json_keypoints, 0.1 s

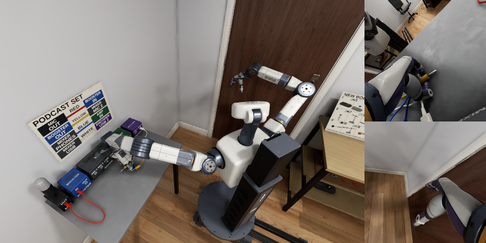R 516 -341 232, 0 0 -100, 100 0 0, 96, tips 15 -12 123, 21 106 124, 4 106 125, -13 107 122, -28 104 102. L 360 610 -5, 0 0 -100, 87 49 0, 15, tips 18 -26 106, 17 -67 107, 7 -44 74, -10 -40 66, -21 -39 60. Base. Camera -331 564 939, 66 -33 -68, -45 -89 0
{"right": {"points": [516.3, -341.1, 352.4, 458.3, -341.1, 232.4, 574.3, -340.9, 232.4], "thumb": [14.9, -11.9, 123.1], "index": [21.1, 105.6, 124.2], "middle": [3.9, 106.2, 125.3], "ring": [-12.5, 106.7, 121.6], "little": [-28.1, 104.4, 102.2]}, "left": {"points": [359.4, 610.0, 115.0, 374.9, 618.6, -4.9, 344.7, 601.6, -5.1], "thumb": [17.7, -25.7, 106.1], "index": [17.4, -67.1, 106.7], "middle": [6.6, -43.6, 74.4], "ring": [-9.7, -40.4, 66.1], "little": [-21.5, -39.5, 59.6]}, "base": [0.0, 0.0, 0.000]}

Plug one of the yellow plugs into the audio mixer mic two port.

{"right": {"points": [516.8, -340.7, 352.2, 458.7, -340.7, 232.3, 574.7, -340.5, 232.2]}, "left": {"points": [361.1, 609.0, 113.1, 377.0, 617.3, -6.8, 346.3, 600.1, -6.9], "thumb": [17.0, -26.2, 106.4], "index": [16.9, -67.6, 107.2], "middle": [6.6, -43.6, 74.6], "ring": [-9.7, -40.4, 66.2], "little": [-21.1, -39.5, 59.7]}, "base": [0.1, 0.0, 0.000]}
